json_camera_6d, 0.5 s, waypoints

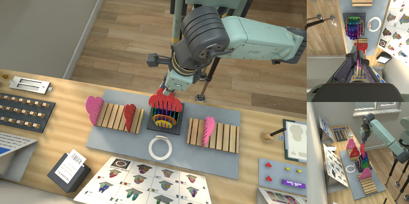R 43 -38 542, -19 33 93, -21 91 -36, 2. Camera 1650, -6 -38 -92
{"arm": {"position": [0.043, -0.038, 0.542], "rotation": [0.959, 0.266, 0.102, -0.213, 0.907, -0.363], "gripper": 0.002}}

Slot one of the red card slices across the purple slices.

{"arm": {"position": [0.043, -0.033, 0.555], "rotation": [0.959, 0.265, 0.102, -0.212, 0.908, -0.362], "gripper": 0.000}}
